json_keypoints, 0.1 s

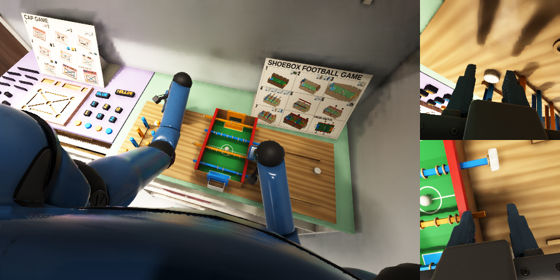R 430 -81 112, 37 -1 -93, -2 -100 0, 44. L 555 373 54, -19 42 -89, -80 -59 -12, 37. Base. Camera 93 18 795, 46 13 -88, 28 -96 0
{"right": {"points": [384.5, -80.2, 223.2, 430.2, -49.1, 112.0, 428.8, -112.8, 111.9]}, "left": {"points": [577.7, 321.8, 160.4, 532.7, 355.7, 50.7, 578.0, 389.6, 57.4]}, "base": [0.0, 0.0, 0.000]}

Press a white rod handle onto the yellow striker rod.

{"right": {"points": [384.6, -80.1, 222.4, 430.3, -49.0, 111.2, 428.9, -112.8, 111.1]}, "left": {"points": [577.3, 321.8, 159.8, 532.2, 355.8, 50.2, 577.6, 389.7, 56.8]}, "base": [0.1, 0.1, 0.000]}
